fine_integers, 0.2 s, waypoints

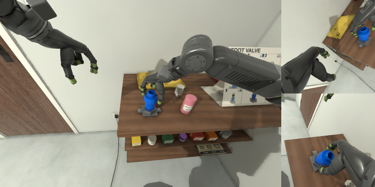R 529 -108 934, 0 0 -100, 80 59 0, 68, tips 15 5 124, 24 88 125, 6 89 126, -10 40 66, -21 39 59. L 551 140 1034, 0 0 -100, -87 50 0, 70, tips 15 -5 125, 24 -89 126, 6 -90 125, -10 -40 66, -21 -39 59. Base. Head -8 22. Camera 231 -12 1192, 78 -12 -62, -13 -99 4
52902,-10809,93391,14134,28015,-37,6827,1458,517,12420,2421,8840,12549,601,8850,12564,-1014,4017,6608,-2091,3886,5948,55126,13981,103428,15750,-27171,13,6969,1502,-468,12461,2356,-8904,12564,626,-8971,12527,-977,-3993,6643,-2145,-3912,5926,0,0,0,-1321,3862

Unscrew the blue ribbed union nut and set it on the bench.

52799,-10696,93286,18681,25226,-53,6787,1456,542,12422,2422,8866,12548,600,8832,12562,-1016,4022,6606,-2068,3879,5952,55109,13988,103361,15754,-27169,-8,7002,1515,-434,12460,2362,-8942,12568,626,-9017,12527,-984,-3950,6611,-2125,-3844,5948,-6,0,0,-1321,3862
